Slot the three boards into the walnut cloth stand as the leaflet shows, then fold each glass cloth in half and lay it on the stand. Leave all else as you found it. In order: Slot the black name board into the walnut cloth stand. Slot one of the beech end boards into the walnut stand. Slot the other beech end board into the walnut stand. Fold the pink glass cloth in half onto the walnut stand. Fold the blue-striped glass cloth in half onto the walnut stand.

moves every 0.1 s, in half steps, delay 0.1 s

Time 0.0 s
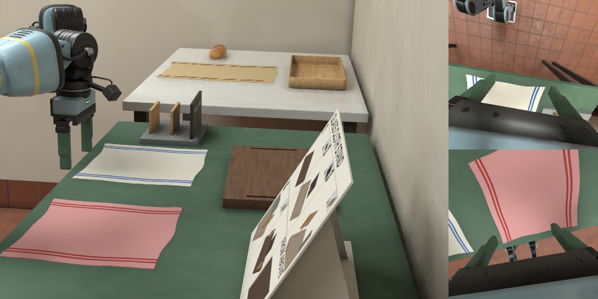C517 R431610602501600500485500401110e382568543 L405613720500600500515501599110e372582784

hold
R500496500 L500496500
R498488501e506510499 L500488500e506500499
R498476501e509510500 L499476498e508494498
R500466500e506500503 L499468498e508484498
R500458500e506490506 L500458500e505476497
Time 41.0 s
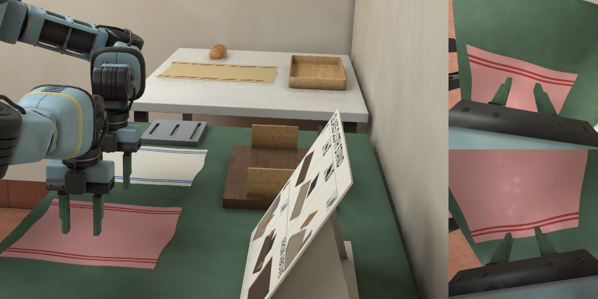C517 R442631560500600500600500492046e423568486 L448632619500600500600500491045e441572694

hold
R500504500 L500504500
R499520498 L499522503
R498536496 L500544504500498500500
R498540496 L500548504e495516503
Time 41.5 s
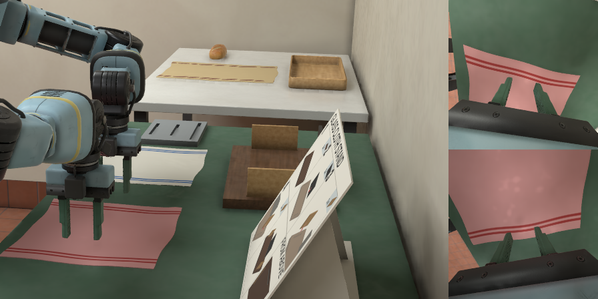C517 R442634560500600500600500491046e422569486 L447635620500600500600500491045e440573695

R499538498502502499500 L499544503
R500532500 L500534500
R502526499 L500526500
R500516500 L500514500
hold
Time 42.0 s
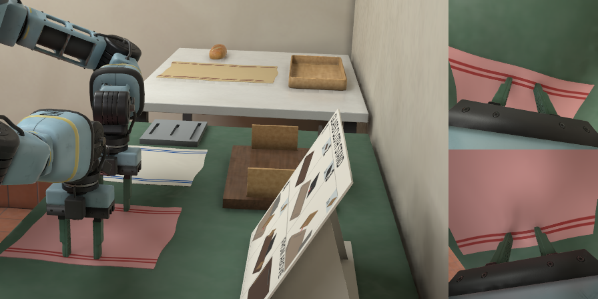C517 R442642560501600500600499490046e421573486 L447644620500600500600500492045e439577694

L500508500498500501500
hold
hold
R498508501501500502490 L500508500500500500490
R498508501501500502490 L500508500500500500490
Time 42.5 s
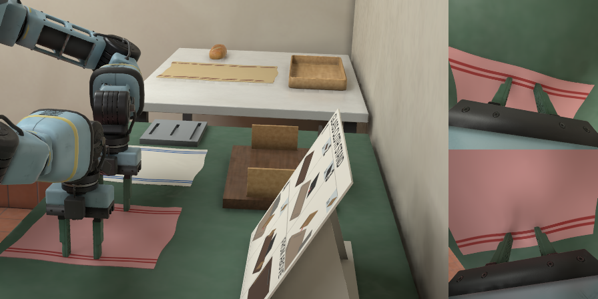C517 R442642560501600500600499490046e421573486 L447644620500600500600500492045e439577695

R497508499500498500490 L500508500500500500490
R497508499500498500490 L501508502500500500490
R499508498499500503490 L501508502500500500490
R501508497499500503490 L501508502500500500490
R501508497500500500490 L501508502500500500490
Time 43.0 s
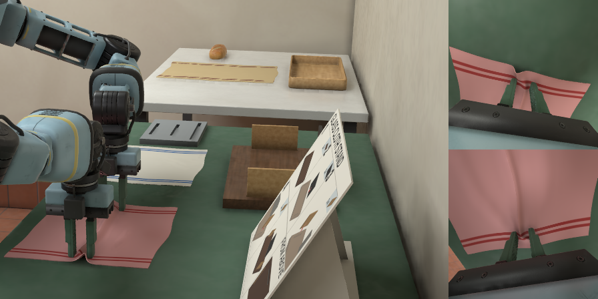C517 R442642560500600500600500491019e421574487 L447644620500600500600500492021e439577695

R499508498500500500490 L501508502500500500490
R497508499501500502493 L501508502500500500491
R499508498501500502495 L501508502500500500495
L501508502500500500495
hold
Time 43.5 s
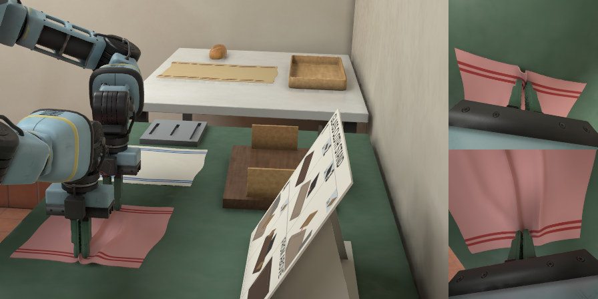C517 R442642560500600501600500491003e421574486 L447644620501600500600499492003e439577695

hold
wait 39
R499496498 L499496503
R499484498 L499484503501500502500
R502466499 L501466502
R500452500 L500450500
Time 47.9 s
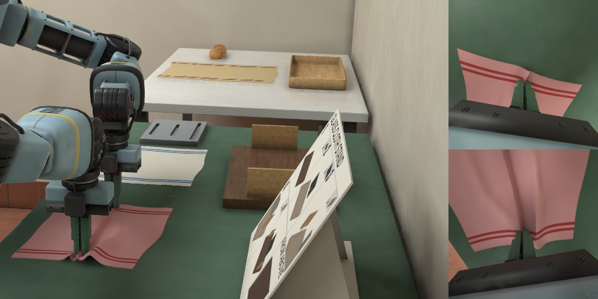C517 R442640560500600501600500491002e421573486 L448642620500600500600500492002e439577695

R502430499e509460495 L498428501
R500412500e511450494 L499410503
R502404499e511448494 L499402503
R499404498 L499400503
R500402500 L500398500
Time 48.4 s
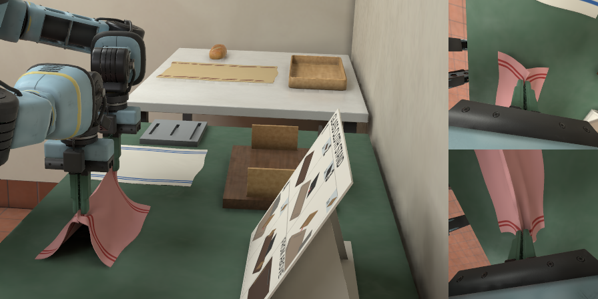C517 R442618560500600501600500491002e423562484 L447619620500600499600500492002e441567696

R502406499 L500404500e513444495
R502424499 L498422501503500501500
R500446500 L499444503
R500474500 L501472502
hold
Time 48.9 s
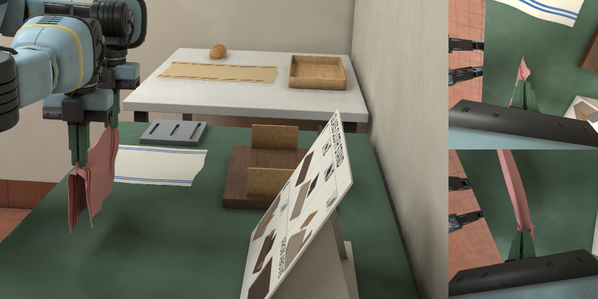C517 R442598560500600501600500491002e425552484 L447598620500600500600500492002e444555695

hold
R499502498
hold
hold
hold
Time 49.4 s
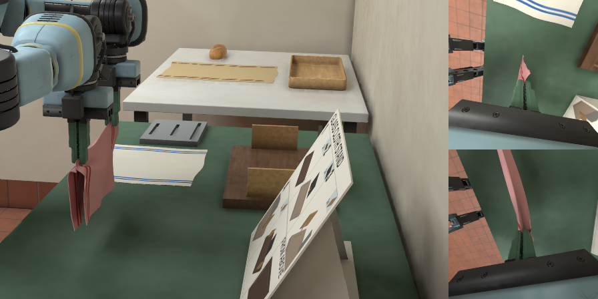C517 R442598560500600501600500491002e425551484 L447598620500600500600500492002e445554695

hold
B500503500
B500506500
B501509500
B501513500
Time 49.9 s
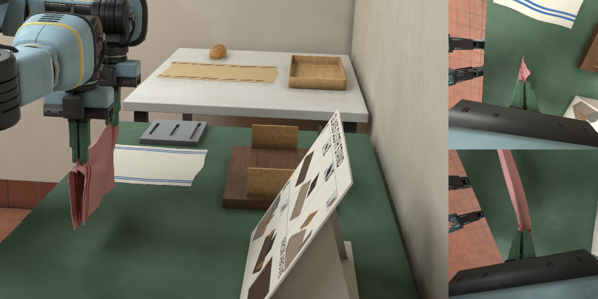C517 R442598561500600501600500491002e425551485 L448598622500600500600500492002e445554696

B501516500
B500519500
B500522500
B501525500
B501527501
